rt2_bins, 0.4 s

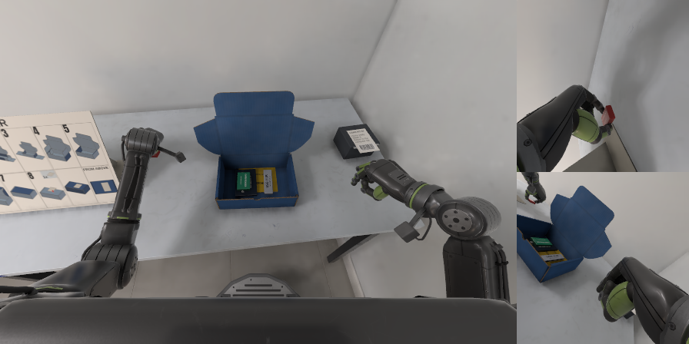R 376 -263 962, 38 19 -91, 81 42 42, 0, tips 21 44 81, 17 48 124, 6 43 74, -10 40 66, -22 39 60. L 563 390 868, 4 56 -83, -100 7 0, 12, tips 15 -28 124, 15 -65 125, 6 -45 63, -10 -43 56, -22 -42 51. Base. Head 0 55. Camera 94 0 1419, 57 0 -82, 0 -100 0

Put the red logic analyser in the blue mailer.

0 128 128 128 128 128 128 255 128 128 128 128 128 128 128 128 128 128 128 128 128 128 128 142 117 129 128 129 121 255 128 128 128 128 128 128 128 128 128 128 128 128 128 128 128 124 122 136 128 128
